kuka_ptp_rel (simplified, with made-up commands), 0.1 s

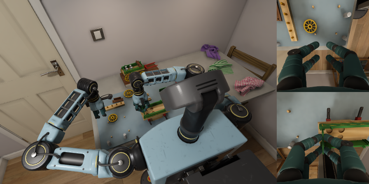R joints 92 5 -84 90 -82 99 -2, 376 60 940, -10 -5 -99, -2 -100 5, 0, tips 19 -6 130, 19 7 130, -19 7 131, -19 -6 131. L joints 113 73 -98 118 -78 99 -136, 402 297 985, 0 0 -100, -100 2 0, 15, tips 19 15 131, 19 -16 131, -19 -16 131, -19 16 131. Torso joints 625. Base. Camera -100 190 1629, 66 -16 -74, -33 -94 -8

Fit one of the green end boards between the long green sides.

R: PTP_REL {A1 -0.01, A2 -0.17, A3 -0.09, A4 -0.07, A5 -0.08, A6 0.09, A7 -0.79}
